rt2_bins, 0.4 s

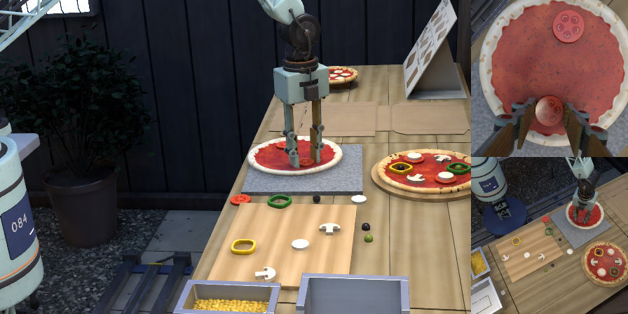R 744 418 43, 0 0 -100, 82 57 0, 48. Camera 973 -1309 780, -22 90 -39, 98 20 -8

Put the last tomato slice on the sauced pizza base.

0 128 128 128 128 128 128 165
